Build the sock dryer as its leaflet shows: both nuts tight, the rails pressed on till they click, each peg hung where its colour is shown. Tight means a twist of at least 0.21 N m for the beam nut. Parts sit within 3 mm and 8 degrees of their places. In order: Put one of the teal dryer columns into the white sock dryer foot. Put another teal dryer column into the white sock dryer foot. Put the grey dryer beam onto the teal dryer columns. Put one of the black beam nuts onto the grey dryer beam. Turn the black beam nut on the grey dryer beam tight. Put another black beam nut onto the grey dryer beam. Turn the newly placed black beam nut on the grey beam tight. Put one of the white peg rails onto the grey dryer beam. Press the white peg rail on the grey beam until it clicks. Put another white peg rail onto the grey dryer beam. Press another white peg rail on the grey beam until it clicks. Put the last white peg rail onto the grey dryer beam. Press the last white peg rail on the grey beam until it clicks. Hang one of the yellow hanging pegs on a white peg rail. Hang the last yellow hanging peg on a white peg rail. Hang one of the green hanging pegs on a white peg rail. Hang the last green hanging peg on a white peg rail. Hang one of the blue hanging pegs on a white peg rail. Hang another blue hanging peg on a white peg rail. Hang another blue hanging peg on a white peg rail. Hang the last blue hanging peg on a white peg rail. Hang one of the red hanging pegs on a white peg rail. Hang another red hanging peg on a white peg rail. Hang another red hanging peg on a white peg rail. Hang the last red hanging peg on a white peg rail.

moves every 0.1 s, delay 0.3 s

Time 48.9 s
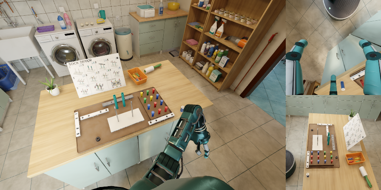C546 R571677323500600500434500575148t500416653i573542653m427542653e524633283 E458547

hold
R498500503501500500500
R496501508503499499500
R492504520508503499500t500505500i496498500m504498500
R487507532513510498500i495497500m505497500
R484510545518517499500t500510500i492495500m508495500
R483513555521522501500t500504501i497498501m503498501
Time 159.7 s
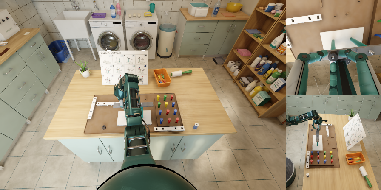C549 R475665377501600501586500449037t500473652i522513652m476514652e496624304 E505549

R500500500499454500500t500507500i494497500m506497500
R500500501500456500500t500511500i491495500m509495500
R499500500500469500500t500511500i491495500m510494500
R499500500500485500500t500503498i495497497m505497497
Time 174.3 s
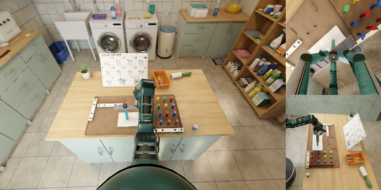C549 R502669378501600500545500411029t500477652i519511653m480512653e506630299 E505549

R500500501500442501500t500505500i496498500m504497500
R501500500500446500500t500511500i491495500m509495500
R500499500500451500500t500503499i496498499m504498499
R500499500499467501500t500501500i499500500m501499500
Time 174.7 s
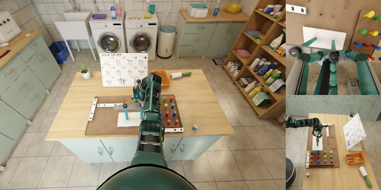C549 R502669378501600501599500485035t500475652i523513652m478513653e511617310 E505549

Ri497498500
R501500500500512500500t500499500
R500500500500532499500
R500501499500546499500t500504498i497498498m506497497
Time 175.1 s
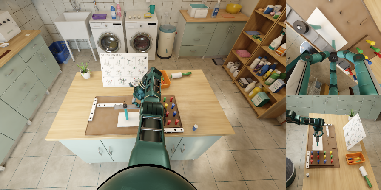C549 R502669378499600500594501533026t500479652i518511652m480511653e512604319 E505549

R500501499500554500500t500510497i491495495m512493495
R500501499501558500500t500514495i485491491m518490491
R499501499501560500500t500513494
R499501499500560500500
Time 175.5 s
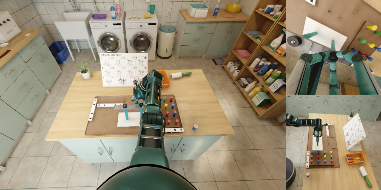C549 R502669378501600500597499475023t500480652i516509652m482510652e511619309 E505549

R499501499500561500500
R499500500501550500500t500507497i492495496m509495496
R498500500501528500500t500501500i499500500m501499500
R498500501500511499500t500499500i501500500m499500500
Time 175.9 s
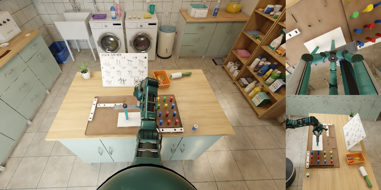C549 R502669378500600499543499410022t500480652i515509652m483510652e507629299 E505549

Rt500498500i501501500m499501500
Rt500498500i501501500m498501500
Rt500497500i501501499m498501499
Rt500496500i505503499m496502499
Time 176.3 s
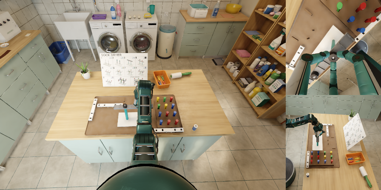C549 R502669378500600500518500402025t500479652i518510652m481511653e505631298 E505549

Rt500496500i505503500m497502500
R500500500500499500500
R500500499500483500500
R501500499500460500500
